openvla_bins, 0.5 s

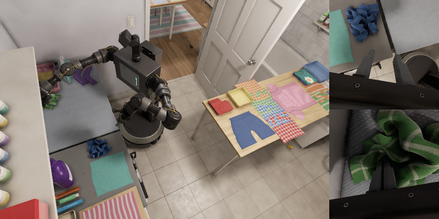R -1010 -47 1591, -30 40 87, 62 -62 49, 2. L -330 89 1316, -58 49 65, 5 -77 63, 38. Base. Camera 2238, 9 -56 -83

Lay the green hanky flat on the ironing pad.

134 118 113 128 128 128 7 128 128 128 128 128 128 89 128 128 128
